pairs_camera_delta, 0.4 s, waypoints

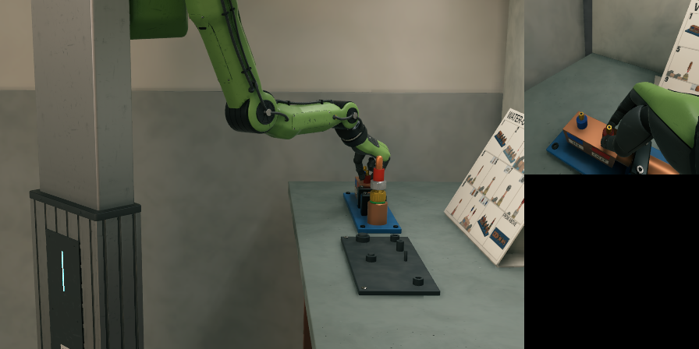R 270 3 2220, -9 79 60, 99 0 15, 4, tips 16 32 124, 16 58 126, 7 45 62, -10 43 56. Base. Camera 560, 1 -98 -22

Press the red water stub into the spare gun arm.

position x=+0 y=+0 z=-1 rotation rx=+0.1 ry=+0.1 rz=-0.2 grip=+2 thumb thumb_x=+0 thumb_y=-2 thumb_z=+0 index index_x=+0 index_y=+2 index_z=+0 middle middle_x=+0 middle_y=+0 middle_z=+0 ring ring_x=+0 ring_y=+0 ring_z=+0 | base forward=+0 left=+0 turn_left=+0.0
